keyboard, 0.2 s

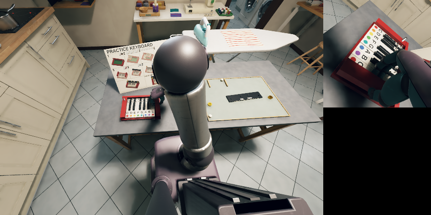R -27 597 373, 0 100 -3, -99 0 -10, 24, tips 14 28 124, 23 67 125, 6 67 125, -10 42 56, -22 42 51. Base. Head -4 60. Camera 666, 0 87 50, 100 0 0

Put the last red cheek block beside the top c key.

> a1 e1 x15
